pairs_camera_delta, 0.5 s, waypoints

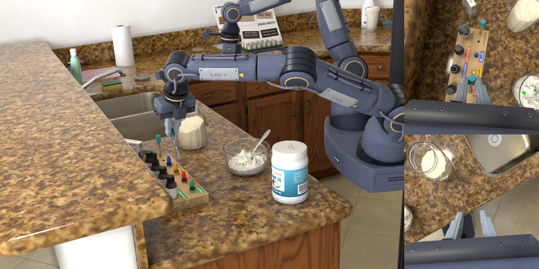R 92 -220 1918, -5 93 37, 4 -37 93, 32. L -88 -12 1542, -11 75 65, 88 -23 42, 14. Base. Camera 732, -7 -93 -37

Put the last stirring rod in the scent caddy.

R: position x=+62 y=-42 z=+62 rotation rx=+0.0 ry=+6.3 rz=-4.7 | L: position x=-40 y=-28 z=+127 rotation rx=+24.1 ry=-11.2 rz=+11.3 grip=-14 | base forward=+0 left=+0 turn_left=+0.0
